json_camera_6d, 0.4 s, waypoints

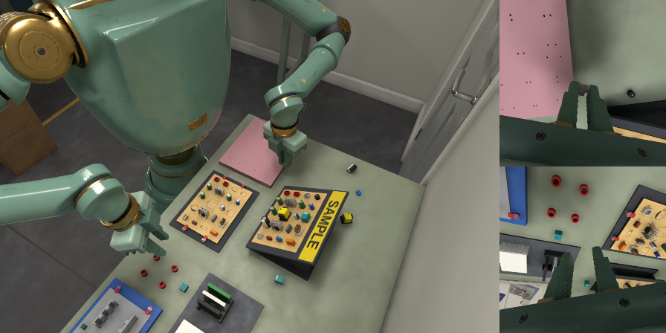R -189 163 712, 33 59 74, 1 -78 62, 26. L 98 -14 932, 10 65 75, 68 51 -53, 12. Base. Camera 1585, 1 -62 -79
{"right": {"position": [-0.189, 0.163, 0.712], "rotation": [-0.944, 0.201, 0.263, 0.006, -0.784, 0.621], "gripper": 0.026}, "left": {"position": [0.098, -0.014, 0.932], "rotation": [0.726, -0.564, 0.394, 0.681, 0.509, -0.526], "gripper": 0.012}, "base": [0.000, 0.000, 0.000]}

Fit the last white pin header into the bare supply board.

{"right": {"position": [-0.188, 0.163, 0.712], "rotation": [-0.944, 0.201, 0.263, 0.006, -0.784, 0.621], "gripper": 0.026}, "left": {"position": [0.032, 0.007, 0.917], "rotation": [0.587, -0.310, 0.748, 0.788, 0.433, -0.438], "gripper": 0.009}, "base": [0.000, 0.000, 0.000]}
